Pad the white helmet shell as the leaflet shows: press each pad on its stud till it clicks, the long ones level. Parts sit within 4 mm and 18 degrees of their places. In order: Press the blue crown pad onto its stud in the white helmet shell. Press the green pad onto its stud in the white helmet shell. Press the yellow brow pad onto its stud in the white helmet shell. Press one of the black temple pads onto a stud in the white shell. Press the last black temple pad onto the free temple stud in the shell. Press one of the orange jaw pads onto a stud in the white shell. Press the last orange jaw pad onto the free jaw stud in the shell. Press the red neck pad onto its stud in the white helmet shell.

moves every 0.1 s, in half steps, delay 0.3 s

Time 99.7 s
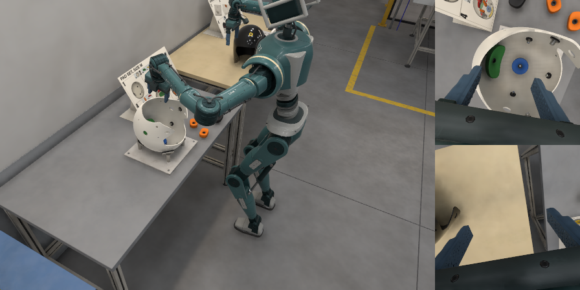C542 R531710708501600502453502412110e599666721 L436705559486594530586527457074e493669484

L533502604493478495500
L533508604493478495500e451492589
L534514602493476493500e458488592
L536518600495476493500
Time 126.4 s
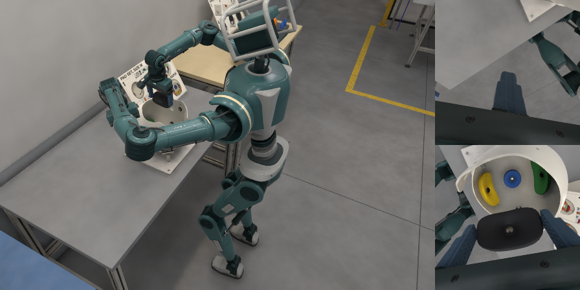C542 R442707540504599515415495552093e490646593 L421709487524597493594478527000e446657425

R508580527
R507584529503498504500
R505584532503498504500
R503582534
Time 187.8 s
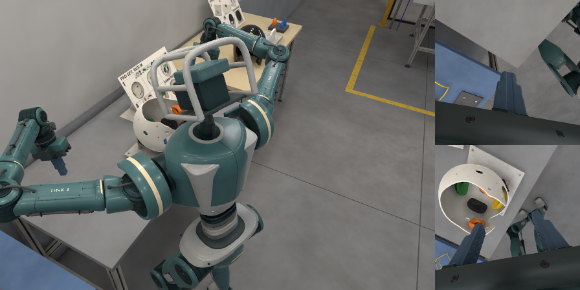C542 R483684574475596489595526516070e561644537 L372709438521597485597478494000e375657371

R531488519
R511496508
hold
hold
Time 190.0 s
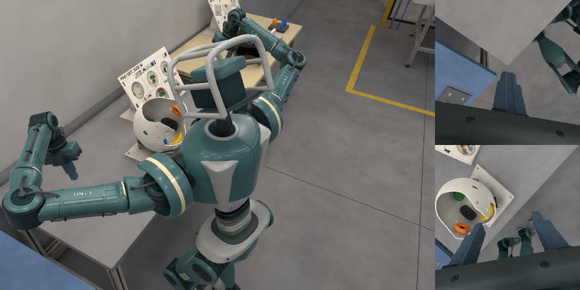C542 R499676587467594499587531538070e577651541 L384709433522597486598478501000e390657366

B490476521
B489475522
B489474523
B488473524
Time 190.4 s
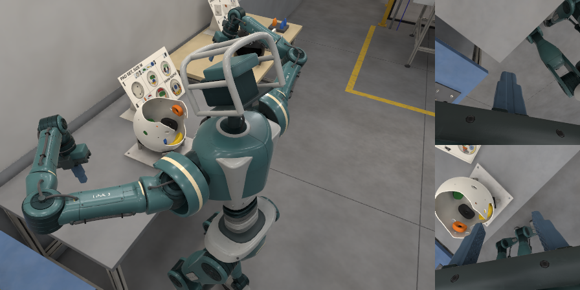C542 R499676590467594498585531543070e579651549 L392709429522597488597478506000e402657364

B488471525
B487470526
B487470527
B486468529
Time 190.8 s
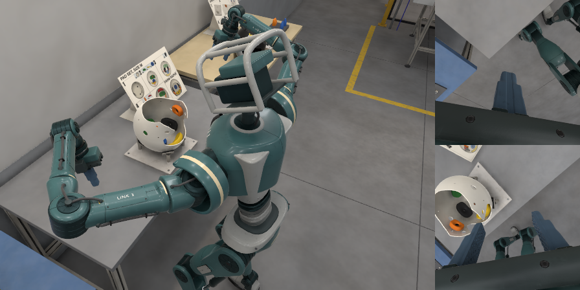C542 R499676594467594495582531548070e582651558 L403709426523597489597478513000e417657361

B486467530
B486466530
B485465531
B485464531
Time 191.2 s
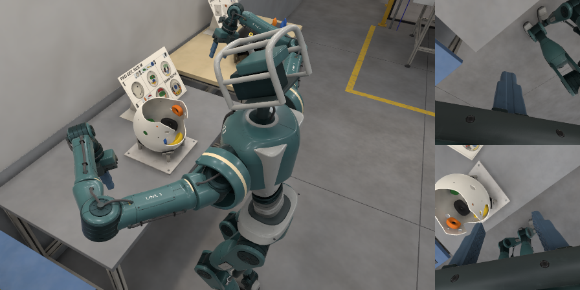C542 R498676598468594493578531555070e584651569 L417709423524597491595478521000e435657360

B484464532
B484463533
B484462534
B484460535
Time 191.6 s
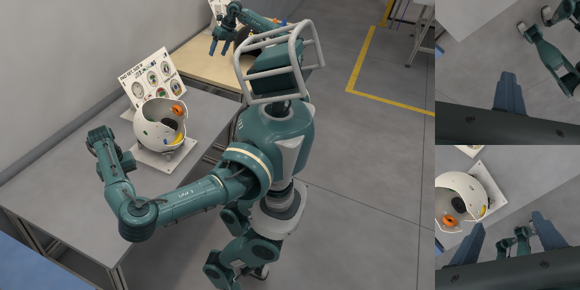C542 R497676603469594490572531562070e585651582 L432709422525597493593478530000e456657360

B484460535
B483460535
B483460536
B483459536
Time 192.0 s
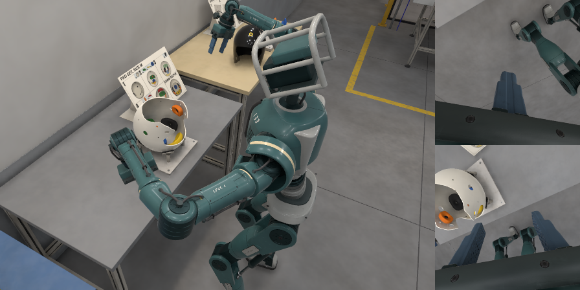C542 R495676609470594487566531569070e585651596 L449709421525597496590478539000e479657362

B482458537
B482458537
B482458537
B483458537
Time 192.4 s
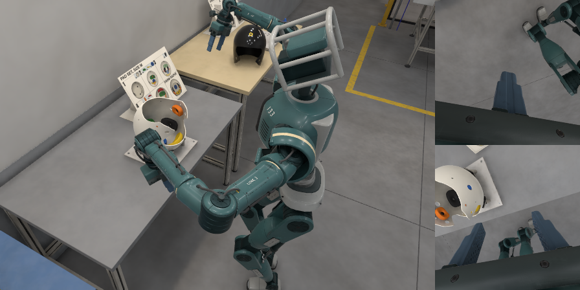C542 R493676613471594484559531575070e583651611 L464709422525597498586478547000e503657367

B482457538
B482457538
B482457538
B482457538
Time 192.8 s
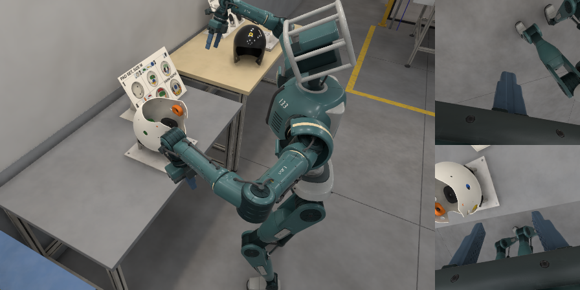C542 R490676619473594480549531581070e580651626 L485709426525597502579478557000e526657375

B482456538
B482457538
B482457538
B482458538
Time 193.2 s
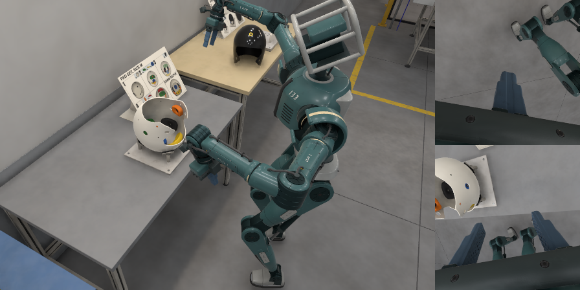C542 R486676624476594478540531586070e574651641 L503709432525597504572478566000e550657386

R500500498 B482458537
B483458537
B483458537
B483458537
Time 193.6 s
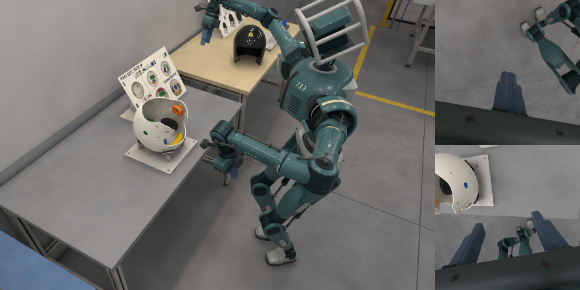C542 R481676628478594475530531590070e568651655 L520709439524597507564478573000e572657399

B483459536
B483460535
B483461535
B483461535
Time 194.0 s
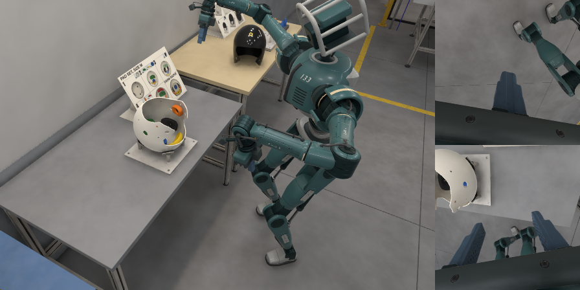C542 R477676632481594473521531593070e559651668 L533709447524597509557478579000e592657414

B484462534
B484462533
B485463532
B485464531
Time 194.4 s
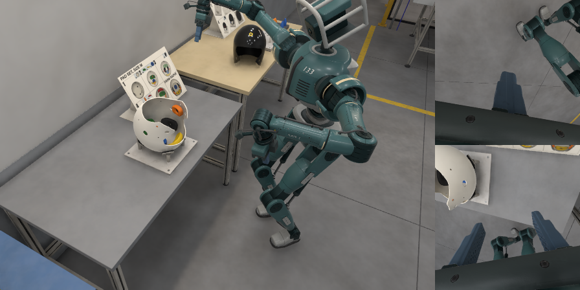C542 R472676635484594471510531595070e551651680 L549709459522597512547478585000e609657430

B485465531
B485466530
B486468529
B486468528
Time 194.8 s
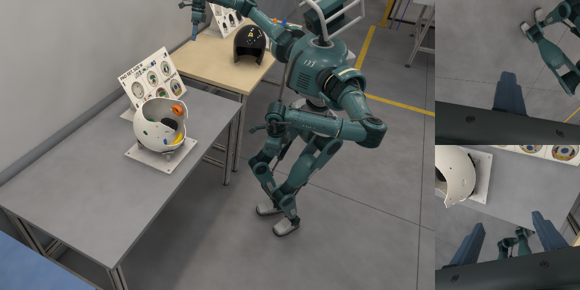C542 R467676638487594470501531595070e541651690 L561709469521597514539478589000e623657447

B487469528
B487470527
B488471526
B488472524
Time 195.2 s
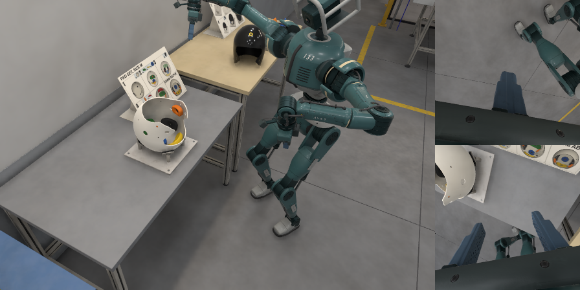C542 R463676640490594469493531595070e532651698 L571709480520597516531478592000e635657463

B489474523
B489476522
B490477521
B490477520
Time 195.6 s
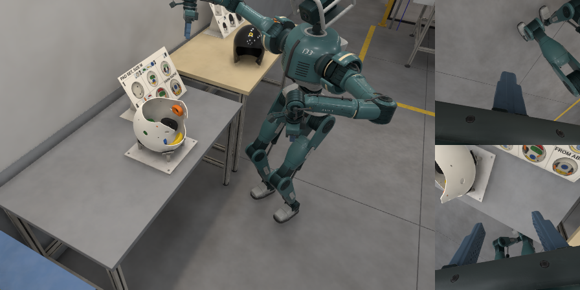C542 R459676641492594468486531594070e523651704 L578709490519597517524478595000e644657478

B491479518
B491481517
B492482516
B493483515
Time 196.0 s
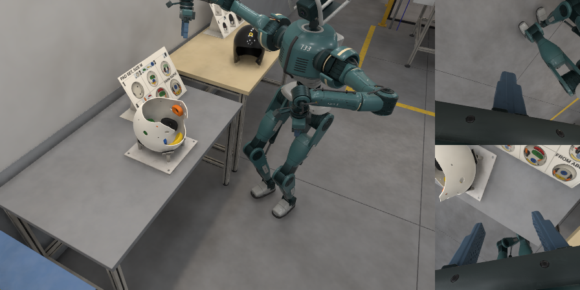C542 R456676642494594468480531593070e516651709 L584709498518597518518478596000e650657491

B493485514
B494486512
B495488511
B495489509
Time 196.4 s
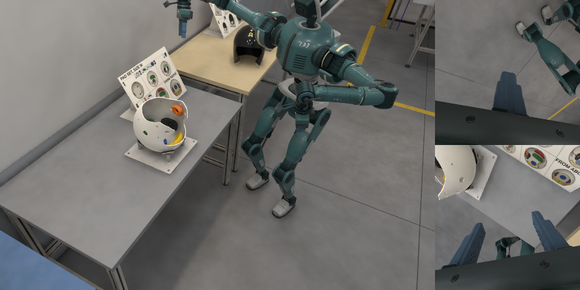C542 R453676642496594467476531592070e510651712 L588709505517597519514478597000e655657501

B496491508
B496492507
B497494506
B498496504
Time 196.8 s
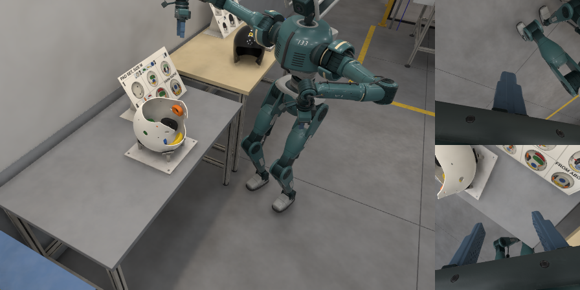C542 R452676642497594467473531591070e506651714 L591709509516597520511478597000e658657508

B499497503
hold
hold
hold
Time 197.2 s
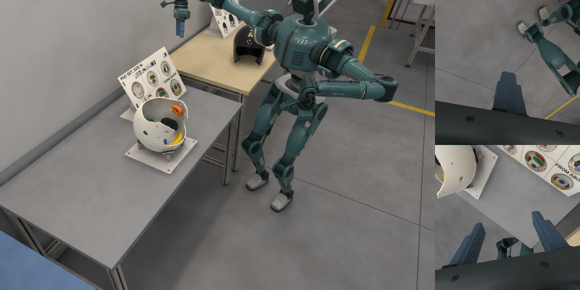C542 R451676643497594467472531591070e504651715 L592709511516597520509478597000e659657511

hold
R500502500 L500502500
R500510500e500510500 L500510500e500510500
R500520500e500520500 L500520500e500520500
R500528500e500530500 L500528500e500530500
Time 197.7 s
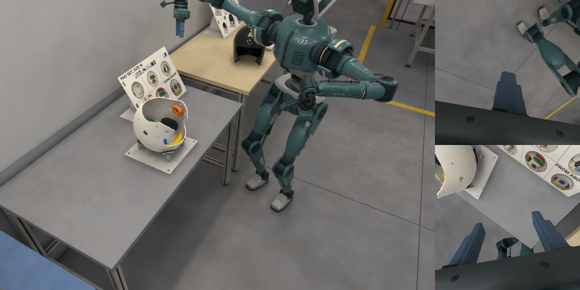C542 R451676642497594467472531591070e503651715 L592709511516597520509478597000e659657512

R500534500e500536500 L500534500e500536500
R500544500e500542500 L500544500e500542500
R500552500e500546502 L500550500e500546500
R500552500e500546502 L500552500e500546500
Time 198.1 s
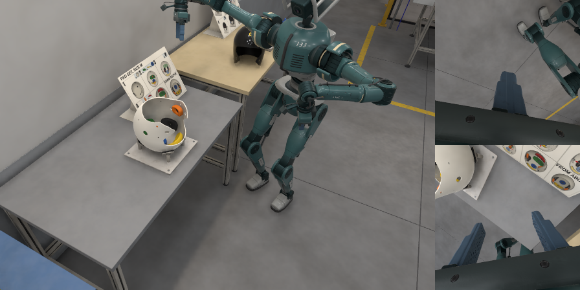C542 R451680642497594467472531591070e503655715 L592713511516597520509478597000e659661512

R500548500e500546502 L500548500e500544500
R500544500e500544500 L500544500e500542500
R500542500e500544500 L500542500e500544500
R500542500e500544500 L500542500e500544500
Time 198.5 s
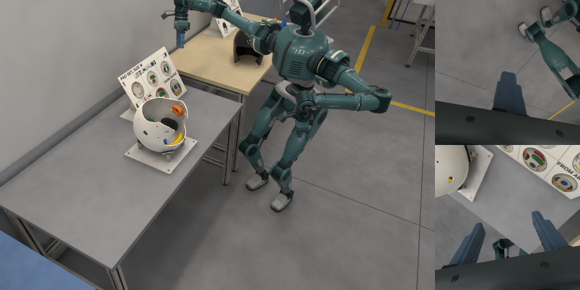C542 R451692642497594467472531591070e503664716 L592724511516597520509478597000e659670512

R500544500e500542500 L500544500e500544500
R500542500e500542500 L500542500e500542500
R500542500e500542500 L500542500e500542500
R500542500e500542500 L500542500e500542500
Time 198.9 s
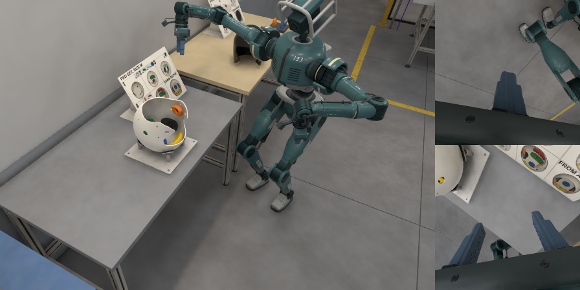C542 R451701642497594467472531591070e503674716 L592734511516597520509478597000e659680512

R500540500e500542500 L500540500e500542500
R500540500e500542500 L500542500e500542500
R500542500e500542500 L500542500e500542500
R500544500e500542500 L500544500e500542500
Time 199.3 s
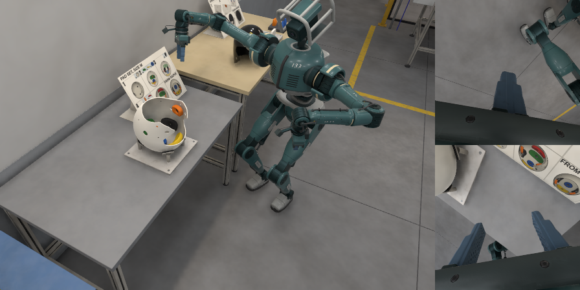C542 R451710642497594467472531591070e503683716 L592743511516597520509478597000e659689512

R500540500e500542500 L500540500e500542500
R500540500e500542500 L500540500e500542500
R500542500e500542500 L500542500e500542500
R500544500e500542500 L500544500e500542500
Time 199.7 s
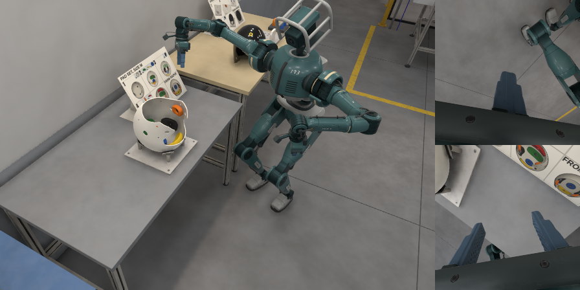C542 R451719642497594467472531591070e503692716 L592752511516597520509478597000e659698512

R500542500e500542500 L500542500e500542500
R500538500e500540500 L500538500e500540500
R500538500e500540500 L500538500e500540500
R500540500e500540500 L500540500e500540500
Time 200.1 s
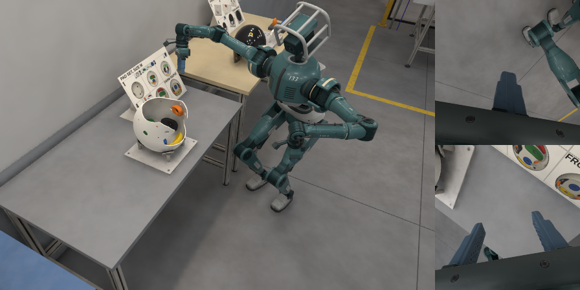C542 R451728642497594467472531591070e503701716 L592761511516597520509478597000e659707512

R500540500e500540500 L500540500e500540500
R500540500e500538500 L500538500e500538500
R500538500e500538500 L500538500e500538500
R500532500e500536498 L500532500e500536500
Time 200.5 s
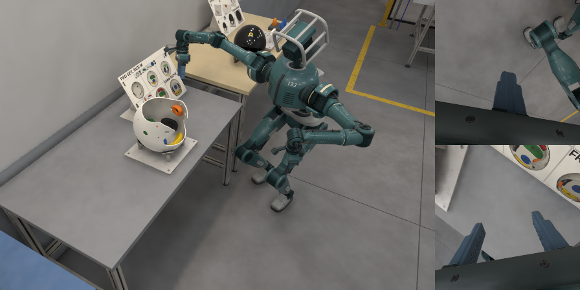C542 R451736642497594467472531591070e503709716 L592769511516597520509478597000e659715512

R500524500e499532496 L500524500e498532500
R500514500e500520498 L500514500e498520500
L500506500
hold
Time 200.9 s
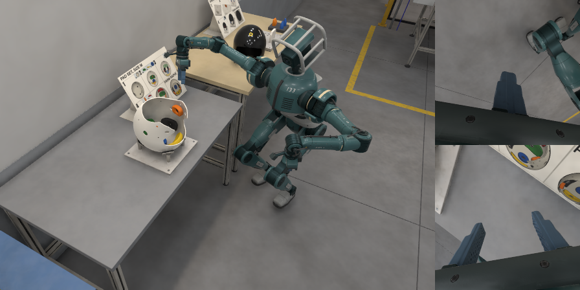C542 R451744642497594467472531591070e503717716 L592776511516597520509478597000e659723512

hold
hold
hold
R486470512494496511500
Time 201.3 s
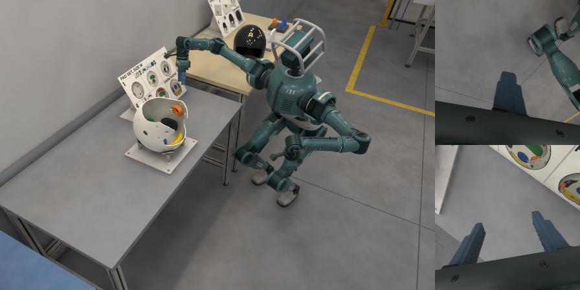C542 R451745642497594467471531591070e503720715 L592777511516597520509478597000e659726512

R474438526487492520500
R468426540484492525500
R469432545486492525500
R472436553486494525500
R475440559488496524500
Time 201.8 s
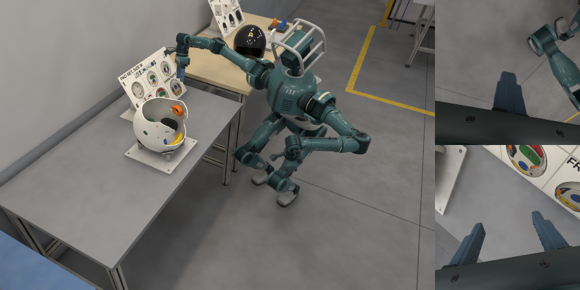C542 R448738645491592463467533588070e504720717 L592778511516597520509478597000e659726512

R476446565489498522500
R475452569489498520500
R477454573489500520500
R481460572491500520500
